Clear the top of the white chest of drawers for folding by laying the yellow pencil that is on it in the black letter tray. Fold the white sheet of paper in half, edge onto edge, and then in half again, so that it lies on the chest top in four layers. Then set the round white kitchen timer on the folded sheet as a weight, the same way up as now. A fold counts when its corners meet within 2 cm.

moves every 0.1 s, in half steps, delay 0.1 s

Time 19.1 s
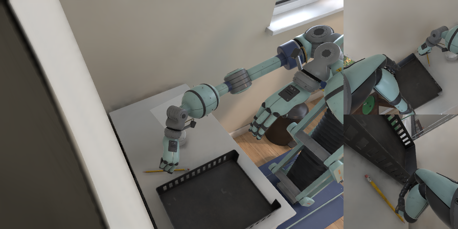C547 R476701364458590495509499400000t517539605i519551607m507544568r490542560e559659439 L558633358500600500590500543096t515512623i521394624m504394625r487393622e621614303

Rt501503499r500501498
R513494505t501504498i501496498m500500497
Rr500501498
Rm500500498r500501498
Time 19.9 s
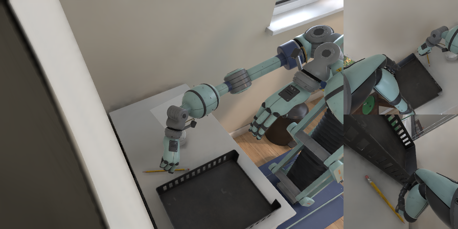C547 R477701364459591495509499400000t518539605i520551607m507545563r490543556e559659439 L558633358500600500590500543096t515512623i521394624m504394625r487393622e621614303

R545512504501508473500t500499500i499505500m500497508r500497507
R553514505502510469500t500494501i499509501m500500506r500499505
R547516508501508471500t500497501i499504501m500500503r500499506
R534518509500504480500t500495501i499505501m500500502
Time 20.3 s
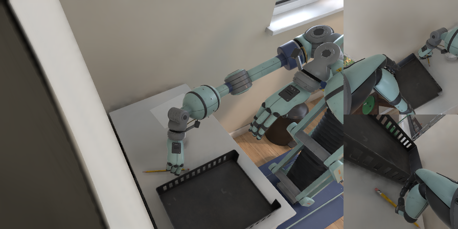C547 R486705364479598498502499400000t518536606i518558608m506544570r490541563e559660439 L558633358500600500590500543096t515512623i521394624m504394625r487393622e621614303

R523522507500502491500t500494501i499506500m500500502
R514522507501502497500t500493500i499507499m500500502
R509520507m500500502
R511518506i500503500m500500502
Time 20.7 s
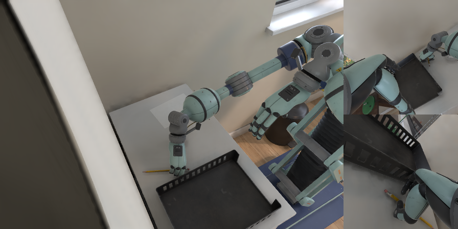C547 R488711365484599499501499400010t517529607i518564607m507543573r490540566e560662437 L558633358500600500590500543096t515512623i521394624m504394625r487393622e621614303

R513514505
hold
hold
R511504506
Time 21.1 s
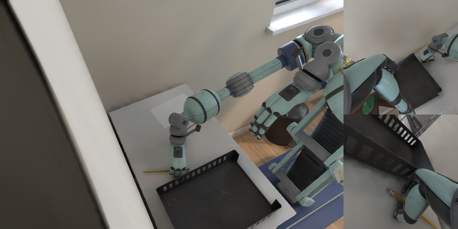C547 R488712365484599499501499400010t518529606i518565607m507543574r490540566e561662437 L558633358500600500590500543096t515512623i521394624m504394625r487393622e621614303

hold
Ri499502502
Rt500503500i500498501
Rt500505500i500496501
hold
Ri500496501
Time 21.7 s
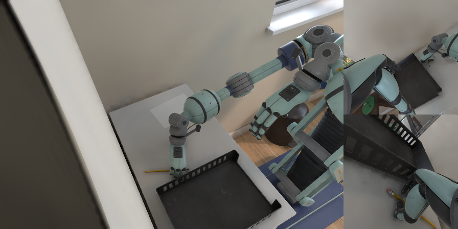C547 R488712364484599499501499400005t517532606i518562607m507543574r490540566e561662437 L558633358500600500590500543096t515512623i521394624m504394625r487393622e621614303

Ri500496501
Rt500502500i500496501
Rt500502500i500496501
Rt500503500i500496501
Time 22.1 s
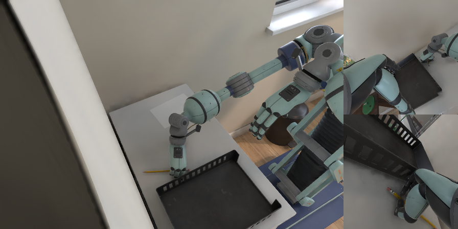C547 R488712364484599499501499400001t517535606i518558607m507543574r490540566e561662437 L558633358500600500590500543096t515512623i521394624m504394625r487393622e621614303

Ri500496501
Rt500503500i500496501
Ri500496500
Rt500503500i500498500
Rt500500499
Rt501502498i501497498m500500498r500500498
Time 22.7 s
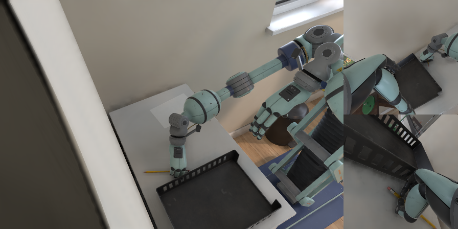C547 R488712364484599499501499400000t517538607i519555608m507543574r490540566e561662437 L558633358500600500590500543096t515512623i521394624m504394625r487393622e621614303

Rt501503497i501495497m500500497r500500497
Rt501505497i501494498m500500497
Rm500500497r500500497
Rm500500497r500500497
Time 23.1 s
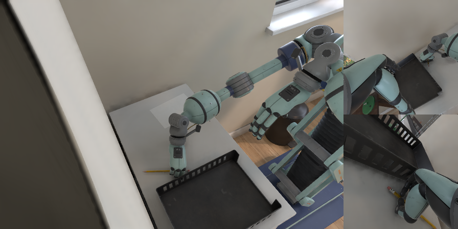C547 R488712364484599499501499400000t518537606i519555607m507544571r490540563e561662437 L558633358500600500590500543096t515512623i521394624m504394625r487393622e621614303

Rm500500497
R511502510t500505498m500500497r500500497
R512498512i501496499m500500497
R517496514t500504498m500500497r500501497
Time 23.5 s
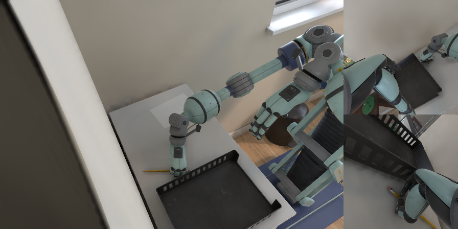C547 R488712365484599499501499400000t518537606i519554607m507544567r490540559e561662437 L558633358500600500590500543096t515512623i521394624m504394625r487393622e621614303

R525498517m500500497e501502506
R531498521m500501498r500501498e499508518
R532498523m500501498r500501499
R532498523r500501499
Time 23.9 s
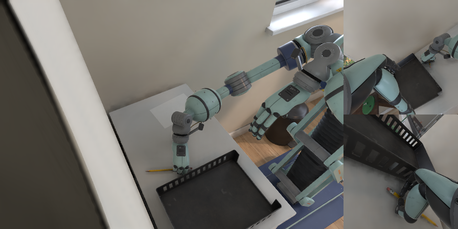C547 R492712367483599499501499400000t518537606i519554608m507544564r490541557e561668447 L558633358500600500590500543096t515512623i521394624m504394625r487393622e621614303

R532498523r500502499
R532496523
R531496521
R525494517t500503499i500497498
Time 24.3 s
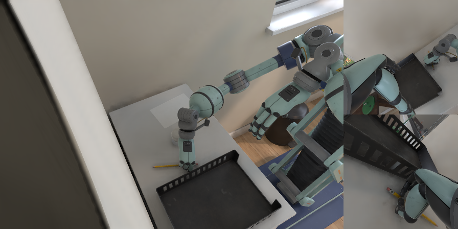C547 R498712372483599499501499400000t518537606i519554608m507545563r490543556e562672455 L558633358500600500590500543096t515512623i521394624m504394625r487393622e621614303

R516488511t500502499m500500501r500499501
R509484505t500501500i500499499m500500502r500499502
R505482502m500499503r500499503
R505482502m500499503r500499503
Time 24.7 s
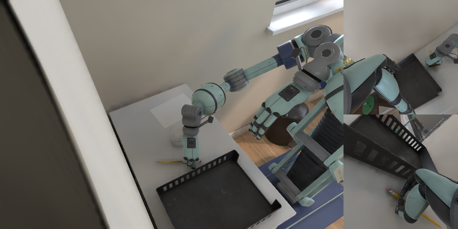C547 R501710374483599499501499400000t517537606i519554608m507545564r490542557e562673458 L558633358500600500590500543096t515512623i521394624m504394625r487393622e621614303

R505482502i500498499m500500503
R503484501
hold
hold
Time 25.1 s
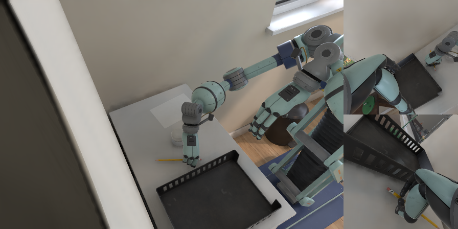C547 R501707373484599499501499400000t517537606i519554608m507544567r490542559e562672458 L558633358500600500590500543096t515512623i521394624m504394625r487393622e621614303

hold
R505476502
R507452501
R506432499
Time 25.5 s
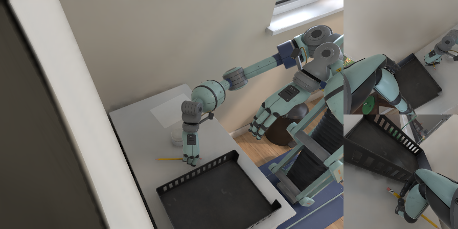C547 R501702373484599499501499400000t517537606i519554608m507544567r490542559e561670458 L558633358500600500590500543096t515512623i521394624m504394625r487393622e621614303

R506426499
R506424498
R509430490
R518446470
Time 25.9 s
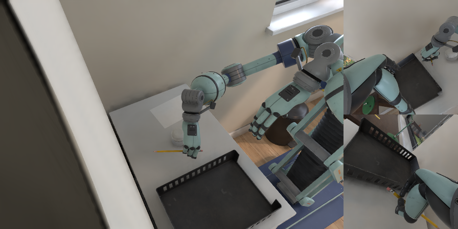C547 R502686372484599499501499400000t517537606i519554608m507544567r490542559e558663456 L558633358500600500590500543096t515512623i521394624m504394625r487393622e621614303

R528466449
R536484432
R542492421
R542498416
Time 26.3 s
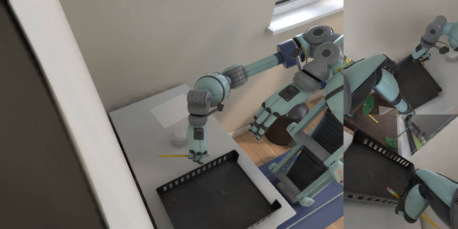C547 R508682358484599499501500400000t517537606i519554608m507544567r490542559e558661446 L558633358500600500590500543096t515512623i521394624m504394625r487393622e621614303

R540498417
R540504422
R535512430
R528528449
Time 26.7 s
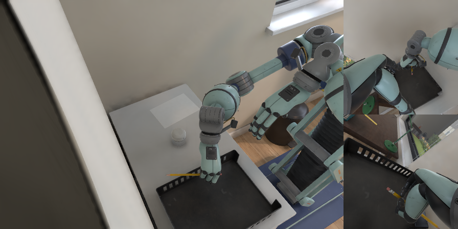C547 R516683340484599500501500400000t517537606i519554608m507544567r490542559e561659432 L558633358500600500590500543096t515512623i521394624m504394625r487393622e621614303

R521546467
R511562486
R505568496
R506564498
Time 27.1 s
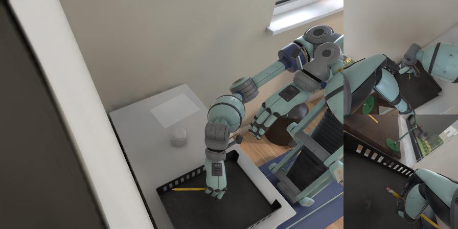C547 R518696335484599499501500400000t517537606i519554608m507544567r490542559e564665429 L558633358500600500590500543096t515512623i521394624m504394625r487393622e621614303

R507556501
R505542502
R503532503
R503526503
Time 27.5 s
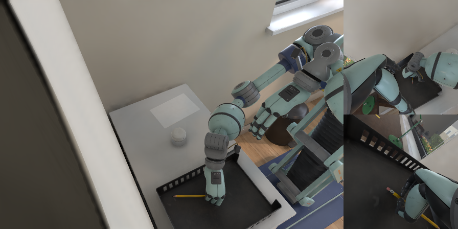C547 R518707334484599499501499400000t517537606i519554608m507544567r490542559e567669429 L558633358500600500590500543096t515512623i521394624m504394625r487393622e621614303

R503522503
R505510502
hold
hold
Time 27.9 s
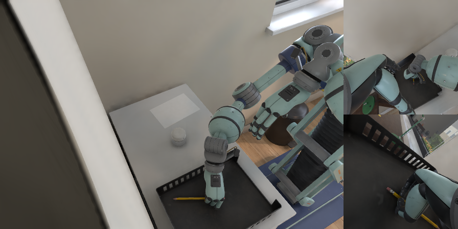C547 R518710334484599499501499400000t517537606i519554608m507544567r490542559e567670428 L558633358500600500590500543096t515512623i521394624m504394625r487393622e621614303

hold
hold
Rt500499500i500499500
Ri500501500
hold
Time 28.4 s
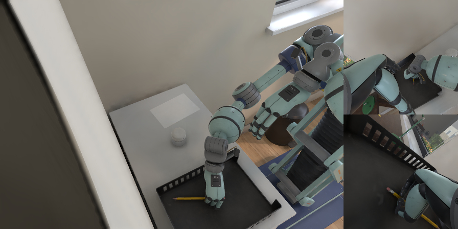C547 R518710334484599499501499400000t517536606i519555608m507544567r490542559e567670429 L558633358500600500590500543096t515512623i521394624m504394625r487393622e621614303

Rt500499500i500502500
Rt500496500i499505500m500500502r500499502
Rt500493500i499509500r500499504
Rt500492501i499509500m500500502r500499505
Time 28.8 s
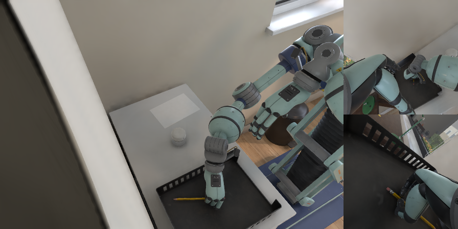C547 R518710334484599499501499400005t517533606i518560608m507544569r490541561e567670429 L558633358500600500590500543096t515512623i521394624m504394625r487393622e621614303

Rt500496500m499500502
Rm499499505r500500503
hold
hold
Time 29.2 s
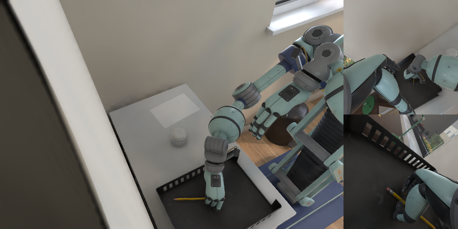C547 R518710334484599499501499400011t517529606i518566608m506543573r490540566e567670429 L558633358500600500590500543096t515512623i521394624m504394625r487393622e621614303

R505476502e495474483
R505452502
R505428502
R507416501
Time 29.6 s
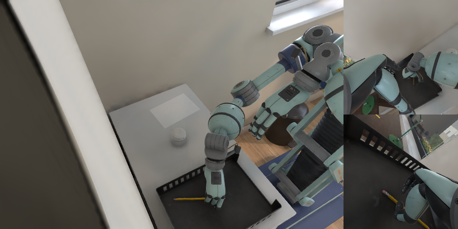C547 R518701334483599499501499400011t517529606i518566608m506543574r490540566e565666429 L558633358500600500590500543096t515512623i521394624m504394625r487393622e621614303

R505412502
R504418509500502500500t500498500i500501500
R498436529499506498500
R489454555499512498500
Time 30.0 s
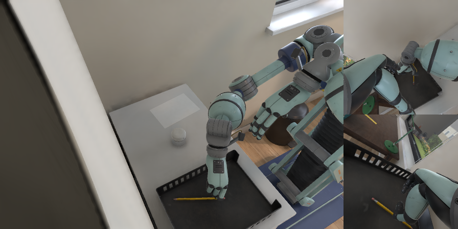C547 R518684338484599499498499400013t517527606i518567608m506543574r490540566e562660431 L558633358500600500590500543096t515512623i521394624m504394625r487393622e621614303

R481474580499518498500t499496500i499504500
R474492596498522496500t500498500i500502500
R472500602498524494500t499496500i499504500
R472500602498526494500t500499500i500501500
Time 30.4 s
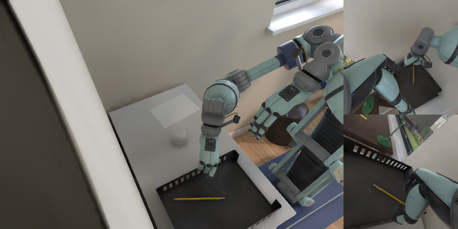C547 R513682356486599500483498401017t517524606i517570608m506543574r490540566e559664447 L558633358500600500590500543096t515512623i521394624m504394625r487393622e621614303

R473500599498524496500t499495500i499504500
R473500599498524496500t500498500i500501500
R476500600498524496500t499496500i499504499
R479498601498524496500t500499500i500501499
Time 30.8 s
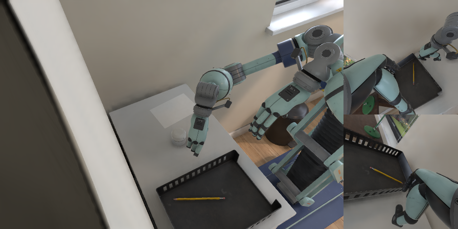C547 R506682378489599501465497407022t516521606i517573608m506543574r490540566e560667465 L558633358500600500590500543096t515512623i521394624m504394625r487393622e621614303

R477498602498524496500t499496501i499505500e506496559
R475500603498526496500t500498500i500502500
R474498605498526496500t499495502i499505502
R476498604498524494500t500499500i500501500
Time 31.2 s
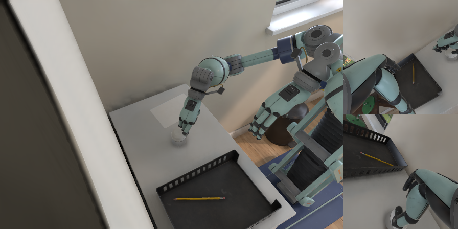C547 R501682400491600501447496415028t516517607i516577608m506543574r490540566e563667482 L558633358500600500590500543096t515512623i521394624m504394625r487393622e621614303

R476496604498524494500t499496503i499504503
R475496603498524496500
R473500599498524496500t499493508i499506508
R474508594498524496500t500496506i500501502
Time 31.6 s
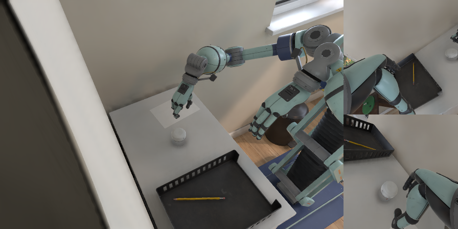C547 R495682423495600500433497426035t515512611i515582612m506543574r490540566e568665495 L558633358500600500590500543096t515512623i521394624m504394625r487393622e621614303

R477518588498524496500t500496505i500503505
R482528580498524496500t500499502i500501502
R484538574498524496500t500497505i500505507
R486540567499522498500i500502503
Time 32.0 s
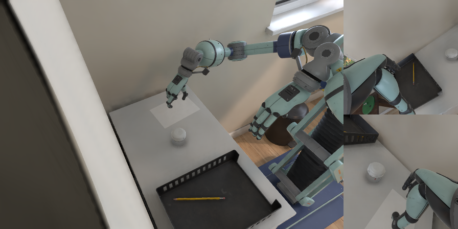C547 R490688441498600500420498440041t515508617i515585618m506543574r490540566e574665505 L558633358500600500590500543096t515512623i521394624m504394625r487393622e621614303

R490534552499518498500t500497504i500503505
R494524537499512498500t500495505i500505506
R500512520500506500500t500493504i500506505
Rt501490502i501508502
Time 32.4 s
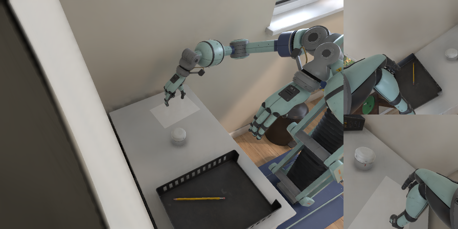C547 R488694449499600499415499448051t515502624i515593625m506543574r490540566e577666508 L558633358500600500590500543096t515512623i521394624m504394625r487393622e621614303

R503498501t501490500i501510499
Rt501489499i500511498
Rt499492499
Rt499496499
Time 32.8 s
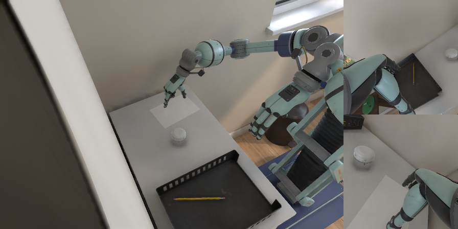C547 R488694449499600499415499448070t516489623i515605624m506543574r490540566e577666508 L558633358500600500590500543096t515512623i521394624m504394625r487393622e621614303

Ri500501500
hold
Ri501500500m500500504r500499501
Ri503500500m500501520r500498514
Ri505500500m498529544r499508537
